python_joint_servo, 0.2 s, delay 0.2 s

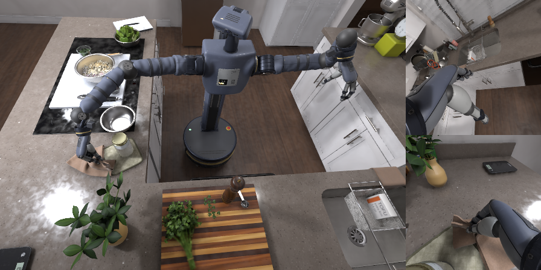R joints -55 109 31 45 152 -48 -6, 560 -676 81, 24 47 -85, 84 -54 -6, 0, tips 16 40 126, 17 56 127, 6 45 62, -10 43 56, -22 42 51. L joints 146 78 -91 108 87 -115 46, 379 440 345, 0 0 -100, -91 -42 0, 96, tips 15 12 123, 21 -106 124, 4 -106 125, -13 -107 122, -28 -104 102. Torso joints 653. Camera 984 -280 965, -52 11 -85, 9 99 7
right.servo_j([-0.964, 1.896, 0.536, 0.787, 2.648, -0.842, -0.108])
right.gripper.move(0.000)
right.move_thumb(0.016, 0.040, 0.126)
right.move_index(0.017, 0.056, 0.127)
right.move_middle(0.006, 0.045, 0.062)
right.move_ring(-0.010, 0.043, 0.056)
right.move_little(-0.022, 0.042, 0.051)
left.servo_j([2.550, 1.366, -1.588, 1.877, 1.518, -2.010, 0.809])
left.gripper.move(0.096)
left.move_thumb(0.015, 0.012, 0.123)
left.move_index(0.021, -0.106, 0.124)
left.move_middle(0.004, -0.106, 0.125)
left.move_ring(-0.013, -0.107, 0.122)
left.move_little(-0.028, -0.104, 0.102)
torso.move(0.653)

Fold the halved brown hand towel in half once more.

right.servo_j([-0.745, 1.783, 0.476, 0.846, 2.502, -1.020, -0.080])
right.move_thumb(0.017, 0.061, 0.119)
right.move_index(0.019, 0.037, 0.120)
right.move_middle(0.006, 0.045, 0.063)
right.move_little(-0.021, 0.042, 0.051)
